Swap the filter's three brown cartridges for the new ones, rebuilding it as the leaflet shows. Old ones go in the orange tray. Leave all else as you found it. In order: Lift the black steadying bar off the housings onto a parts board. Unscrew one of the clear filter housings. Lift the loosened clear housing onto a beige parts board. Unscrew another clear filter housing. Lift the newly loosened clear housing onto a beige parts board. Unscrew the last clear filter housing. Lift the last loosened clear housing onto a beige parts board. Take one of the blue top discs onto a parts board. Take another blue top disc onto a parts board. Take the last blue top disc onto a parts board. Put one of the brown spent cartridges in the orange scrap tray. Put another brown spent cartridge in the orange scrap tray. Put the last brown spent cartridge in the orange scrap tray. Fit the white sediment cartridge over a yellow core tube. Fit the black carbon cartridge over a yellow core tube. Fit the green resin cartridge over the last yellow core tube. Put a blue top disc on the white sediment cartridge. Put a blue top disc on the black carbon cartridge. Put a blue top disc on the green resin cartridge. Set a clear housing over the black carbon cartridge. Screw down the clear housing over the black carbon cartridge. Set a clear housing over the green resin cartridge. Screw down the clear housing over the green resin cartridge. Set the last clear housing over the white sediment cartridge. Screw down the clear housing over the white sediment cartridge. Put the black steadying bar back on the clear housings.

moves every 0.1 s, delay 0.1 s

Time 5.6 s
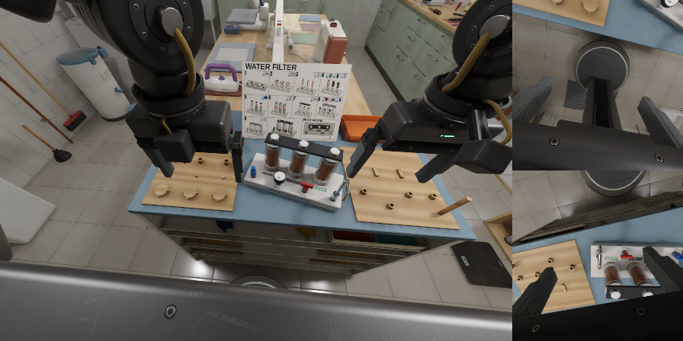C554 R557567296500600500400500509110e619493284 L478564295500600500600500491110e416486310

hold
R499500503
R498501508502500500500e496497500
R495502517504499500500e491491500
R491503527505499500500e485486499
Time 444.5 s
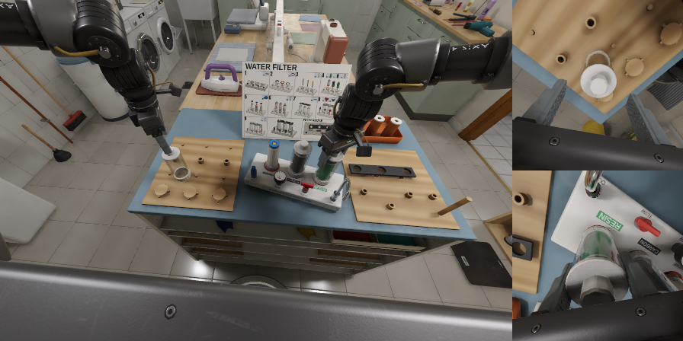C554 R558615342500600500409500458056e606523311 L431602353500600500541500409077e386514315

hold
R501500500
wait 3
R501500500500500500514
R501500500500500500512
R501500500500499500500
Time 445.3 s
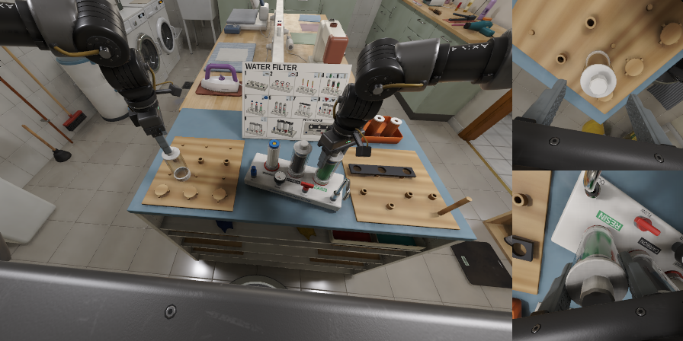C554 R558615342500600500409500459056e606523311 L431602353500600500541500409077e386514315

hold
R500500499500498500500
R500500499500491500500
R500500500500481500500
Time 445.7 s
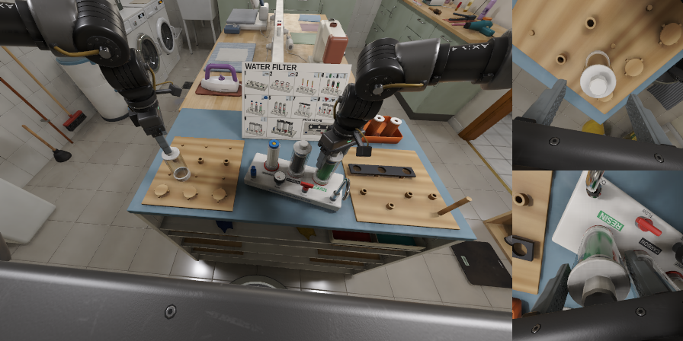C554 R558615342500600500409500458068e606523311 L431602353500600500541500409077e385514315

R500500500500469500500
R500500500500460500500
R500500499500451500500e497492499
R500500499500446500500e496490498
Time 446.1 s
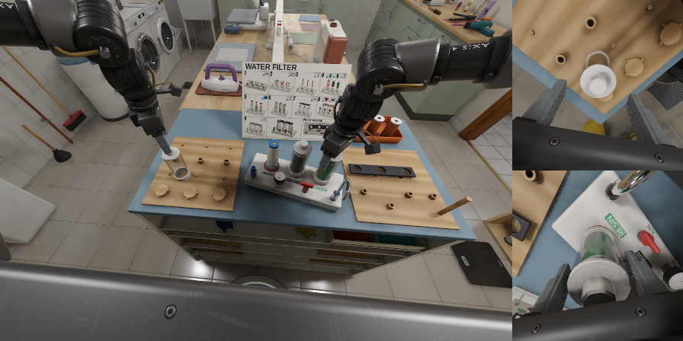C554 R559615342500600500431500427068e606523311 L431602353500600500541500409077e385514315

R500500500500443500500e495490498
R500500500500443500500e496492499
R500499500500442500500e496491499
R500499500500442500500e496491499
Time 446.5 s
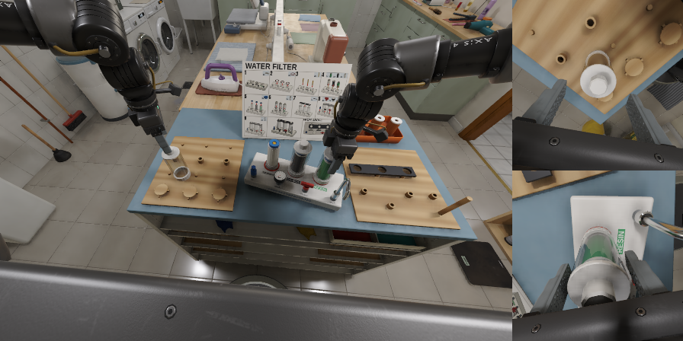C554 R559615342500600500500500400068e604519310 L431601353500600500541500409077e386514315

R500500499500443500500e496492499
R500500500500443500500e496492499
R500500500500442500500e495491498
R500500500500443500500e499497499
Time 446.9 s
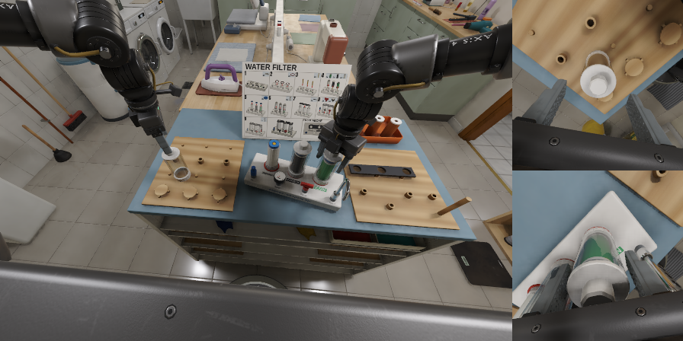C554 R558615342500600500571500430068e602516310 L431602353500600500541500409077e385514315

R500500500500443500500e502502500
R500500500500443500500e501500500
R500500500500443500500e499497499
R500500500500443500500e501501500
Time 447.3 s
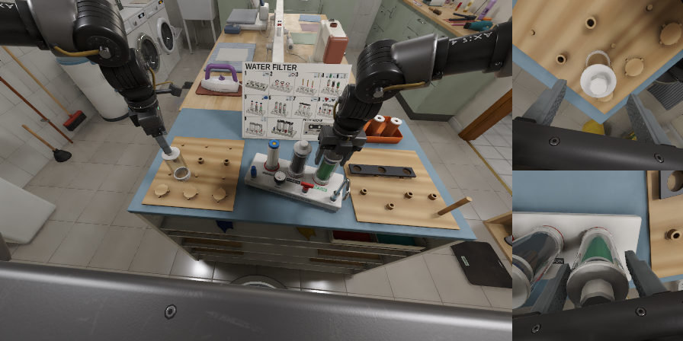C554 R559615342500600500600500501068e602515310 L431602353500600500541500409077e385514315

R500500500500442500500
R500500500500442501500
R500500500500443501500e502500499
R501499499500444500500e502501500
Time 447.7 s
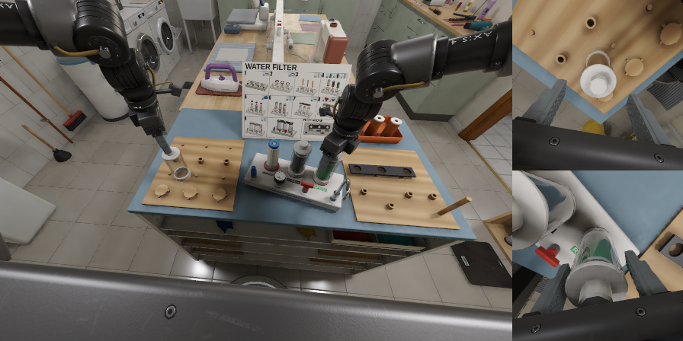C554 R558615342500600500569500572068e602515310 L431602353500600500541500409077e386514315

R501500500500443500500e499498500
R500500500500443500500e501501500
R499500500500446500500e501503500
R500500500500452500500
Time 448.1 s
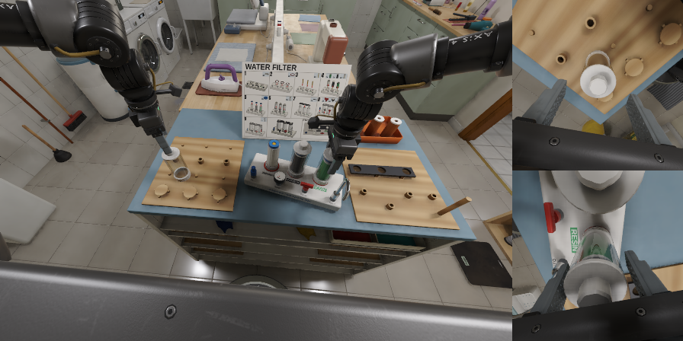C554 R559615342500600500499500600068e602515310 L431602353500600500541500409077e385514315

R500500500500462500500
R500499500500473500500
R500499499500485500500
hold
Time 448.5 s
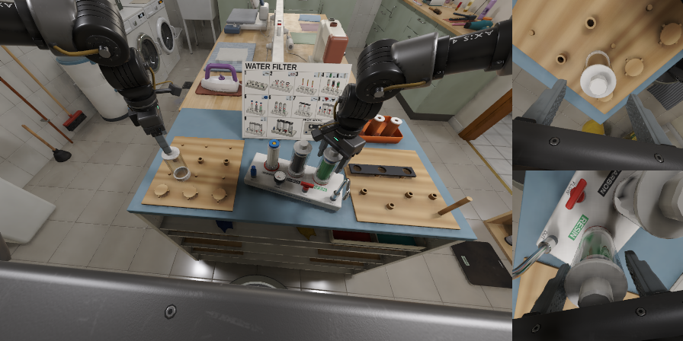C554 R558615342500600500447500585068e601514310 L431601353500600500541500409077e385514315

hold
hold
R500500500500500500460
R500500500500500500460
R500500500500500500460
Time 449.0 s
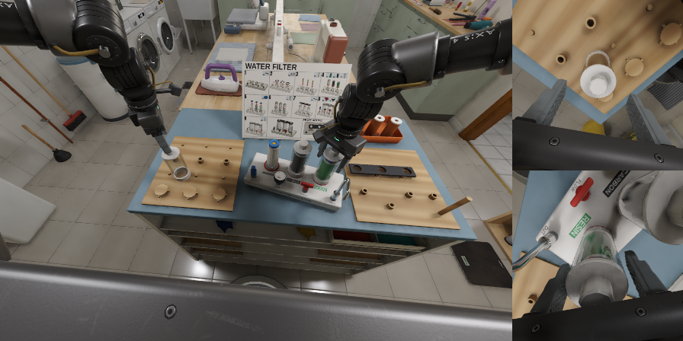C554 R558615342500600500443500582068e601514310 L431601353500600500541500409077e385514315

hold
R500500500501500500460
R500500500501500500490
R500500500500505500490
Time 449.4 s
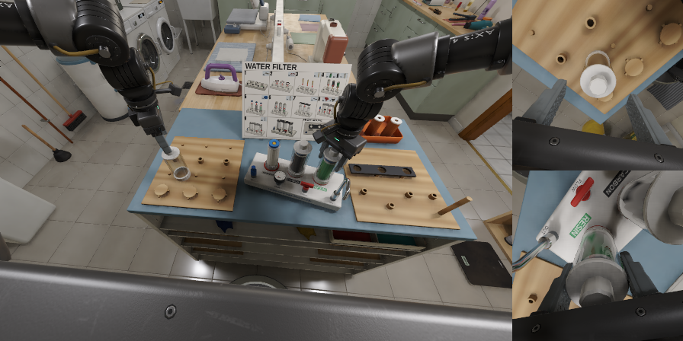C554 R559615342500600500443500582056e601514310 L431601353500600500541500409077e385514315

R500500500500513500490
R500500500500524500500
R500500501500534500500
R500500501500542500500
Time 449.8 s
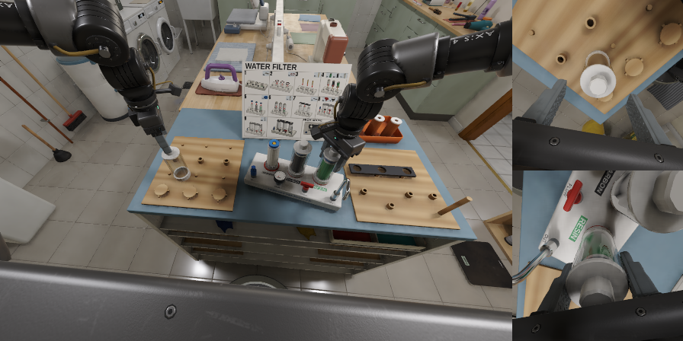C554 R559615342500600500463500593056e602515310 L431601353500600500541500409077e385514315

R499500501500548500500e503505501
R499500501500550500500e503504501
R499500501500551500500e503505501
R499500502500550500500
